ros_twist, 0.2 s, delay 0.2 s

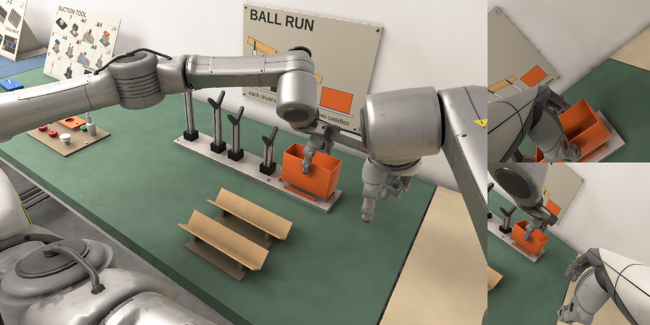R 528 -410 992, 0 0 -100, 100 3 0, 54, tips 13 16 134, 26 86 135, 7 86 135, -11 43 71. L 696 -224 899, 0 1 -100, -100 -2 -1, 52, tips 13 -14 134, 25 -82 135, 7 -83 135, -11 -83 131. Base. Camera 41 -498 1387, 65 49 -58, 61 -79 1

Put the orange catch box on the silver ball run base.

right_twist: {linear: {x: 0.000, y: 0.000, z: 0.000}, angular: {x: 0.00, y: 0.00, z: 0.00}}
right_gripper: {position: 0.055}
right_thumb: {thumb_x: 0.000, thumb_y: 0.000, thumb_z: 0.000}
right_index: {index_x: 0.000, index_y: 0.000, index_z: 0.000}
right_middle: {middle_x: 0.000, middle_y: 0.000, middle_z: 0.000}
right_ring: {ring_x: 0.000, ring_y: 0.000, ring_z: 0.000}
left_twist: {linear: {x: 0.002, y: 0.010, z: -0.004}, angular: {x: -0.01, y: 0.00, z: 0.00}}
left_gripper: {position: 0.038}
left_thumb: {thumb_x: 0.000, thumb_y: 0.000, thumb_z: 0.000}
left_index: {index_x: 0.000, index_y: 0.000, index_z: 0.000}
left_middle: {middle_x: 0.000, middle_y: 0.000, middle_z: 0.000}
left_ring: {ring_x: 0.000, ring_y: 0.000, ring_z: 0.000}
cmd_vel: {linear: {x: 0.000, y: 0.000}, angular: {z: 0.00}}
